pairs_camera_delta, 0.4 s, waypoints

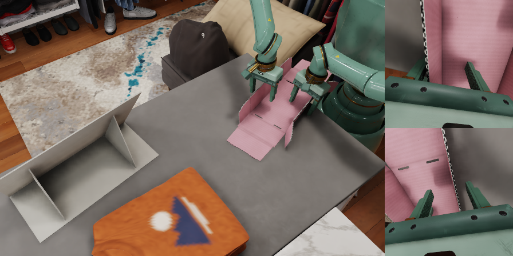R 246 -122 1209, 8 66 74, -77 -43 47, 68. L 390 -82 1229, -12 68 72, -64 -61 46, 72. Base. Camera 925, 0 -62 -78

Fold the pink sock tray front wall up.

R: position x=-7 y=-2 z=+5 rotation rx=+0.1 ry=+0.0 rz=+0.1 | L: position x=+1 y=+4 z=+6 rotation rx=-0.6 ry=+0.9 rz=-0.4 grip=+1 | base forward=+0 left=+0 turn_left=+0.0
